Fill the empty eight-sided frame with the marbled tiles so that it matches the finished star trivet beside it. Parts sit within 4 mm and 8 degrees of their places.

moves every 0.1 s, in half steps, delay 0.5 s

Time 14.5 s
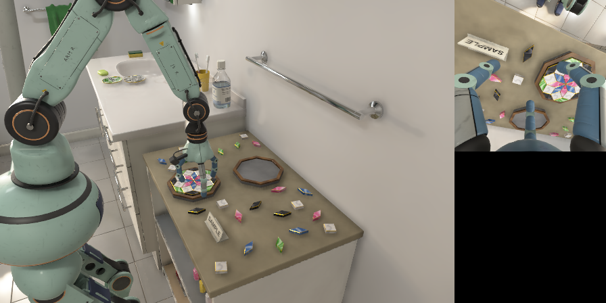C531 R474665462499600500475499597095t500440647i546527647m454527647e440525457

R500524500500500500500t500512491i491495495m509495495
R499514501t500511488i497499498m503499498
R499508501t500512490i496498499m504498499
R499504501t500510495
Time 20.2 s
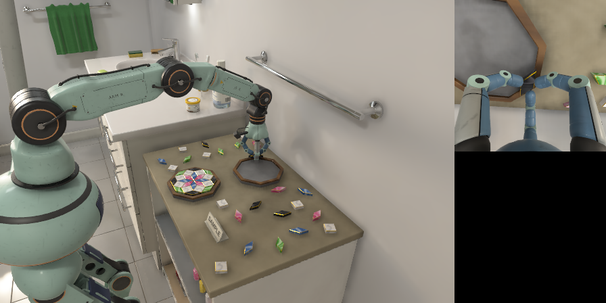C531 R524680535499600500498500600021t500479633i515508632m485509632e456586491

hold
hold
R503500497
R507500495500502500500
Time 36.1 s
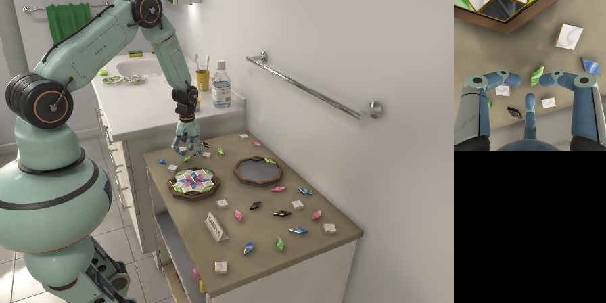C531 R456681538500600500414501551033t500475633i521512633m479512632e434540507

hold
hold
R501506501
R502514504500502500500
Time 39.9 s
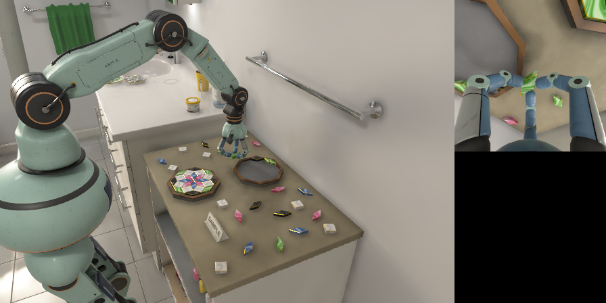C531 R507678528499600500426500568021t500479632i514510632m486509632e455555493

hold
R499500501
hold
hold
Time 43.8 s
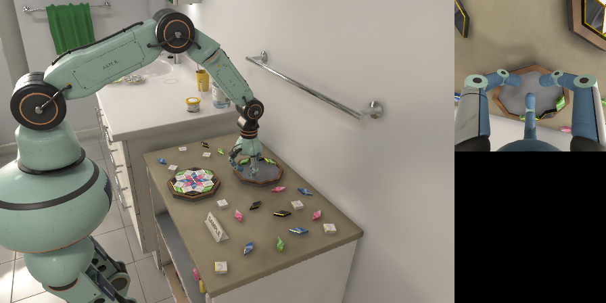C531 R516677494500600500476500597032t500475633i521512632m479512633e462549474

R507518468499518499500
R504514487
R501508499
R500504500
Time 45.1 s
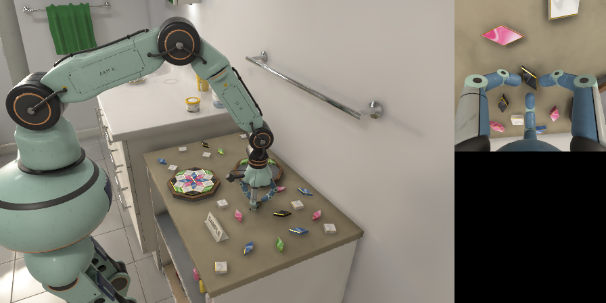C531 R520684466500600500527500596032t500475633i521512632m479512633e468552459

hold
hold
Rt500506500i496498500m504498500
hold
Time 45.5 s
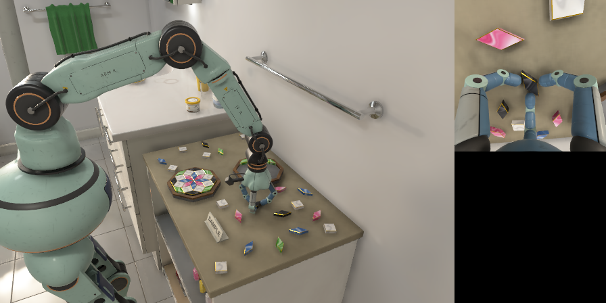C531 R520687465500600500527500596032t500475633i521512632m479512633e469554458

Ri496498501m504498500
Rt500504500i499499500m504498500
Rt500500499i498499499m502499499
Rt500502498i495497497m505497497
Rt500504497i492495495m507496495
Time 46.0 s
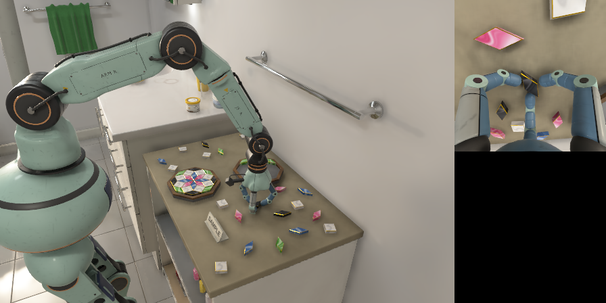C531 R520687466500600500527500596028t500478633i519511632m481511633e469555459

Rt500504497
hold
Rm507499496
hold
hold
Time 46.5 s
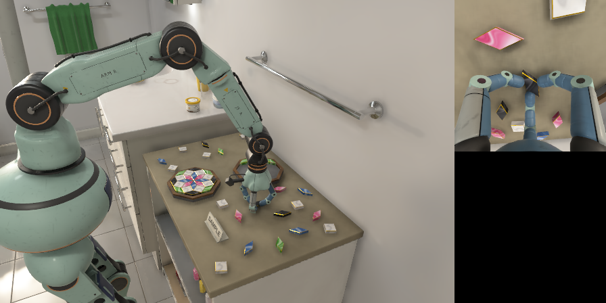C531 R520687466500600500527500596022t500481632i518510632m483508632e469555459

R500492500m507500497
R503484500
R506472505500498500500t500502499i494496497m506501498
R509466517500494500500i496496497m505502498
R519464536500482500500i495496497
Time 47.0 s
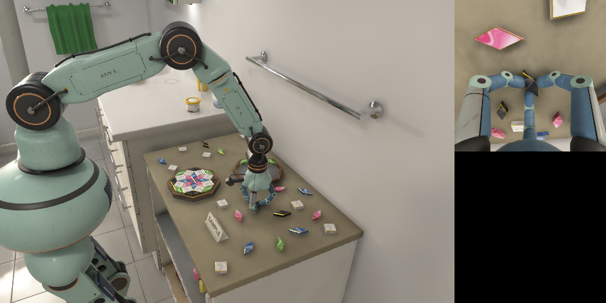C531 R520687466500600500527500596022t500481632i517510632m484507632e469555459

R530466559500472500500
R544476583499460499500m504501498
R552490601500450497500
R551498611500446497500
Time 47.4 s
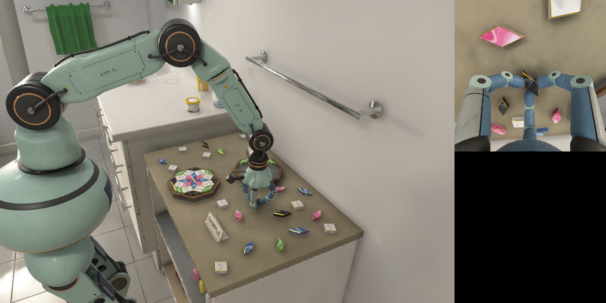C531 R521683467500600500526500597022t500481632i518510632m484507632e468551459

R548500614501444496500i493496496m505500497
R544504607501448496500t500503498i492496496m506500497
R543506598501452496500i492495495
R535510578503462497500
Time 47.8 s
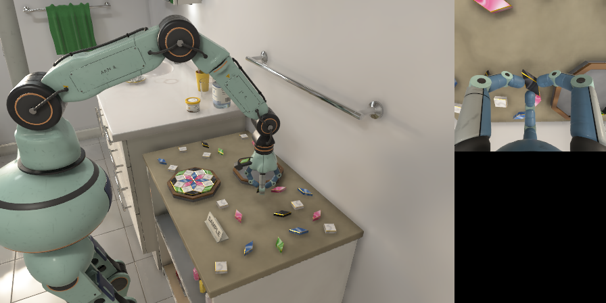C531 R529677481501600499501501600022t500481632i518510632m485508632e467556468

R524514554503472497500
R513512530
R505508512501494499500i493497496m505500497
R503504503t500502499i494497497m504501498
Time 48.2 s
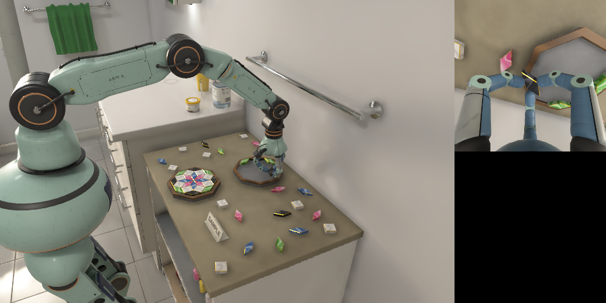C531 R539677506503600500461501592022t500481632i518510632m485509632e467573479

R500504500
R500502500i493497496m503501498
hold
hold
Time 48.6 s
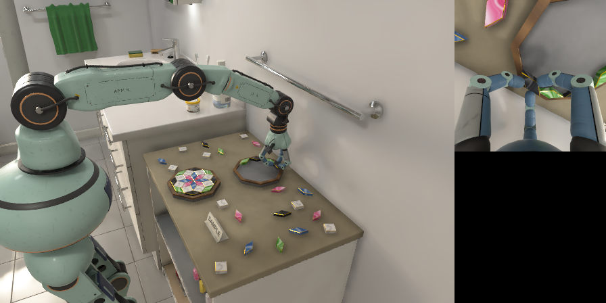C531 R543679516504600502446501584022t500481632i518510632m485509632e467586482

R501502499500506500500
R501506499500510500500
R501508499
R501508501500502500500
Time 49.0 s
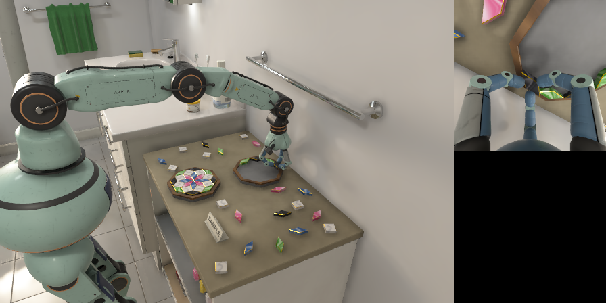C531 R543680516504600502445501584022t500481632i518510632m484509632e467586482

R500508500
R500508500
R500506500
R500506500
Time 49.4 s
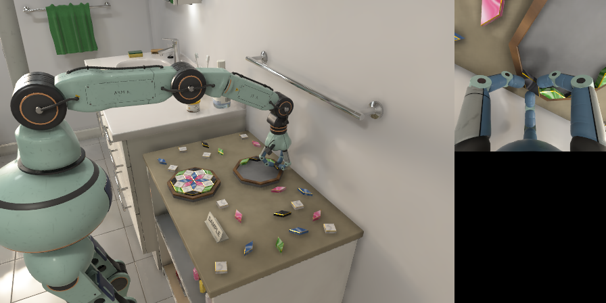C531 R543681516504600502449501586022t500481632i518510632m484509632e467587481

R501504501
R503502503
R504502501
R506500500
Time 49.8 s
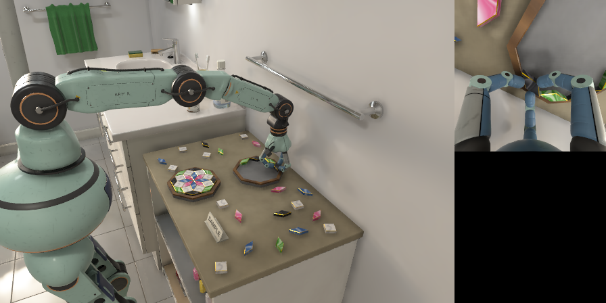C531 R544682516504600502449501586022t500481632i518510632m484509632e467589481

R504500501
Ri493496496
Rt500502498m505500498
Rt500503498i492495495m505499498
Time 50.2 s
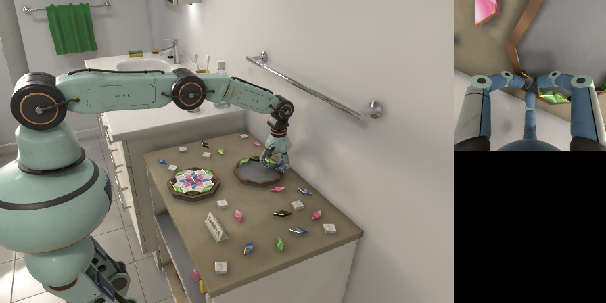C531 R544683516504600502449501586022t500481632i518510632m484509632e466593481

Rt500502498i493496496m504499498
R501498501t500501500i497499499m501500500
Rt500499500i500501500m499501500
Rt500496500i503502500m497502500
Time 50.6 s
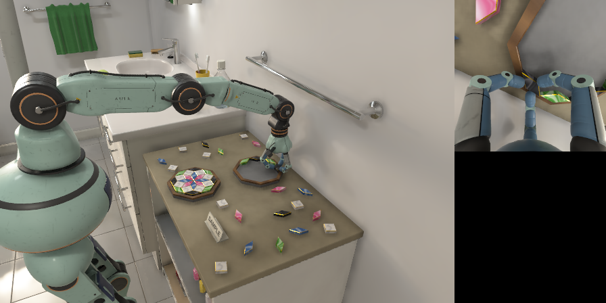C531 R544683516504600502449501586022t500481632i518510632m484509632e466595481

R501498501i503502500m496502500
R501492501t500497500
R497484503t500498500i500501500m497501500
R486476509500502500500t500498501m498501501
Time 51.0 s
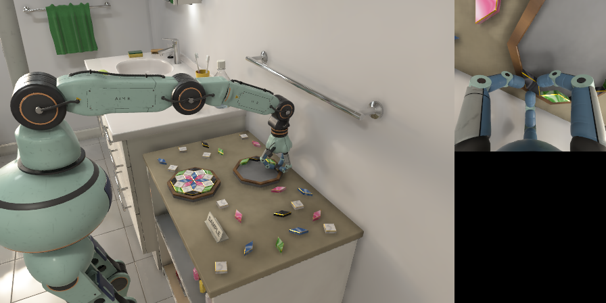C531 R544683516504600502449501586022t500481632i519510632m485509632e466594481

R470470521500506500500
R448470539499508501500i500500501m499501501
R426476555499510501500
R410488564499514501500
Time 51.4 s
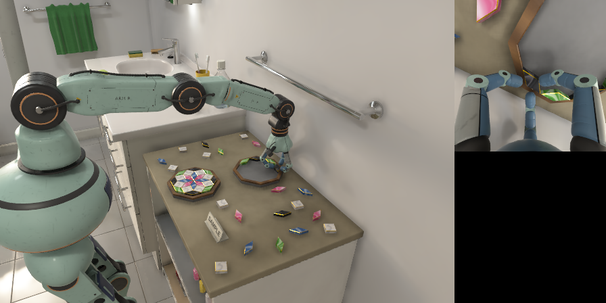C531 R545682517504600502449501586030t500477632i522512632m481511632e466592481

R400496569500516503500
R399500573499516504500
R400498574499516504500
R400498574500516503500
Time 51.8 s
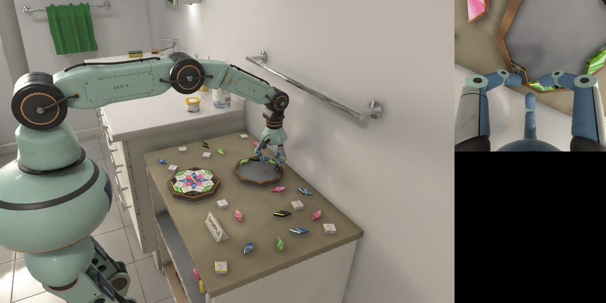C531 R536676523504600501454501589032t500476633i521512632m479512633e463573487

R397496572500516503500
R395496572500516503500
R392500572500516503500
R399512570500516503500
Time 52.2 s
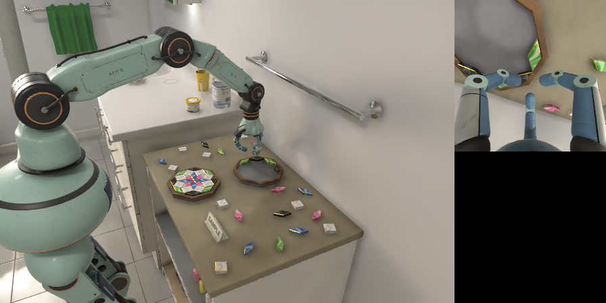C531 R514675539503600500465501594033t500475633i521512633m479512633e454561497

R407526567500514503500
R429534552500510503500
R454532534500508503500
R475526515
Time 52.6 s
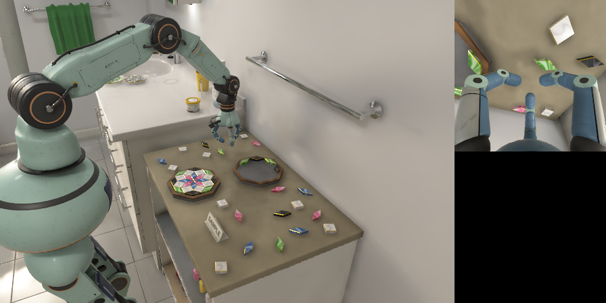C531 R491674554502600500477501597033t500475633i521512633m479512633e443555507

R492518506
R499510501
R501504499
hold
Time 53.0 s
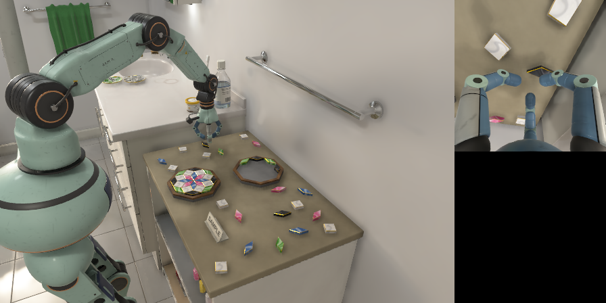C531 R473680567501600499486501599033t500475633i521512633m479512633e435560515

hold
hold
R499506499
R499514499500502500500
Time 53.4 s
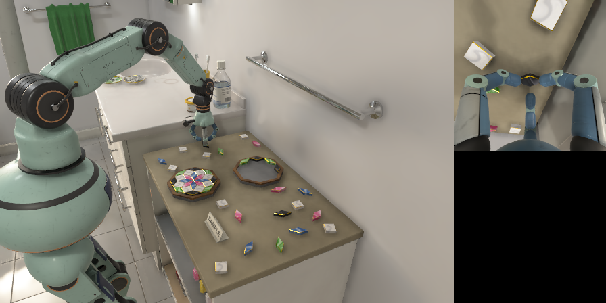C531 R471683569500600499487501599033t500475633i521512633m479512633e435562516

R500516497
R501514499
R501510499
R500506500
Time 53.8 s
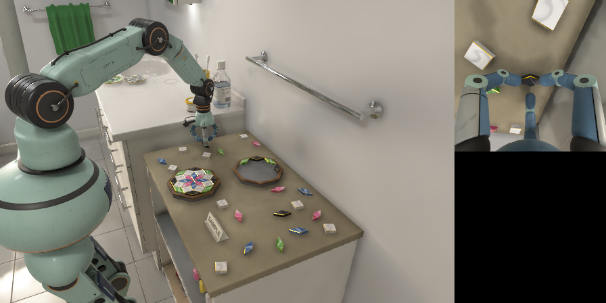C531 R471684568500600499487501599033t500475633i521512633m479512633e435562516

R500502500
hold
Rt500506500i495497500m504497500
hold
